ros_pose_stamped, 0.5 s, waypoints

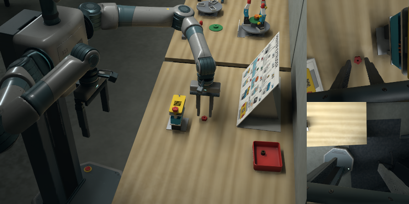R 396 -300 363, 0 0 -100, 0 -100 0, 128. L 618 224 40, 0 0 -100, -98 -19 0, 42. Base. Camera 1057 -1227 1333, -34 70 -63, 92 40 -5
right_pose: {position: {x: 0.3955, y: -0.3003, z: 0.3628}, orientation: {x: 1.000, y: -0.001, z: 0.001, w: 0.001}}
right_gripper: {position: 0.1280}
left_pose: {position: {x: 0.6181, y: 0.2244, z: 0.0404}, orientation: {x: 0.772, y: -0.635, z: 0.002, w: 0.001}}
left_gripper: {position: 0.0417}
base: {forward: 0.0000, left: 0.0000, turn_left: 0.000}

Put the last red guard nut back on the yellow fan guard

right_pose: {position: {x: 0.3956, y: -0.3002, z: 0.3629}, orientation: {x: 1.000, y: -0.001, z: 0.001, w: 0.001}}
left_pose: {position: {x: 0.6198, y: 0.2249, z: 0.0143}, orientation: {x: 0.769, y: -0.639, z: 0.003, w: 0.001}}
base: {forward: 0.0001, left: 0.0000, turn_left: 0.000}
